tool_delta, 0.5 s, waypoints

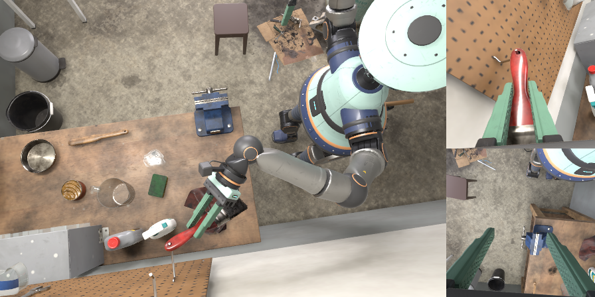R 185 820 592, 0 100 0, 14 0 -99, 80. L -60 751 -49, -54 33 -78, -57 54 62, 23. Camera 1353, 1 98 19, 100 -1 0

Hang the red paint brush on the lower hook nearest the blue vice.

R500500500 L486517518546525502477
